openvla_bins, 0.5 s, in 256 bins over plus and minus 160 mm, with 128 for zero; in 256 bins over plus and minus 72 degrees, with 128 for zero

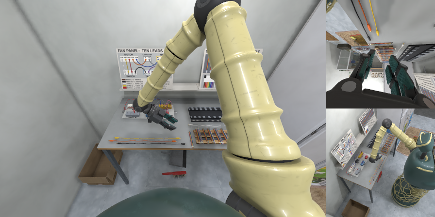R 59 98 676, 80 52 29, 29 -77 57, 40. Base. Head -18 40. Camera 638, 0 -77 -64

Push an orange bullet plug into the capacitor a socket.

128 175 131 103 126 94 90 128 128 128 128 128
